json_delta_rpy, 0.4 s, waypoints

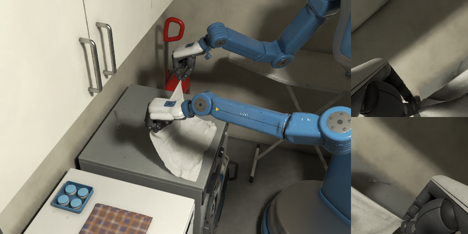R 608 -551 1070, 8 -10 -99, 70 -70 13, 0, tips 21 55 177, 24 73 178, 9 64 89, -14 61 79, -31 60 72. L 865 -290 1066, 26 -27 -93, -65 66 -38, 0, tips 21 -56 177, 23 -74 179, 9 -64 89, -14 -61 79, -31 -60 72. Camera 1300 740 2044, -35 -68 -64, -89 46 0

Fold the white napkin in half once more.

{"right": {"position": {"x": 15.0, "y": -17.9, "z": -5.2}, "rotation": {"roll": 0.3, "pitch": -0.6, "yaw": 0.0}, "thumb": {"thumb_x": 3.2, "thumb_y": 28.3, "thumb_z": -11.6}, "index": {"index_x": 5.8, "index_y": -30.1, "index_z": -13.7}, "middle": {"middle_x": 0.0, "middle_y": 0.0, "middle_z": 0.3}, "ring": {"ring_x": -0.6, "ring_y": -0.4, "ring_z": 0.3}, "little": {"little_x": 0.7, "little_y": -0.3, "little_z": -0.3}}, "left": {"position": {"x": 12.6, "y": -15.7, "z": -4.3}, "rotation": {"roll": 0.1, "pitch": 0.1, "yaw": 0.5}, "thumb": {"thumb_x": 3.1, "thumb_y": -30.7, "thumb_z": -12.0}, "index": {"index_x": 5.7, "index_y": 29.6, "index_z": -12.5}, "middle": {"middle_x": 0.0, "middle_y": 0.3, "middle_z": 0.4}, "ring": {"ring_x": -0.6, "ring_y": 0.4, "ring_z": 0.2}, "little": {"little_x": 0.6, "little_y": 0.2, "little_z": 0.3}}}
